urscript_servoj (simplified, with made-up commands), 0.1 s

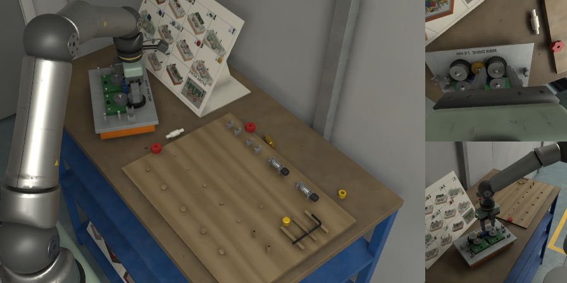R joints -41 35 -4 87 3 58 61, 488 362 88, 0 0 -100, -41 -91 0, 46. Torso joints 511. Base. Camera -39 -680 1040, 43 56 -71, 80 -60 0
servoj([-0.7221, 0.6173, -0.0630, 1.5108, 0.0458, 1.0153, 1.0712])
rq_move(148)
set_torso([0.511])
set_base([0.000, 0.000, 0.0000])

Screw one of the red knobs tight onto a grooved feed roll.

servoj([-0.6852, 0.5587, -0.0353, 1.5413, 0.0244, 1.0425, 0.9369])
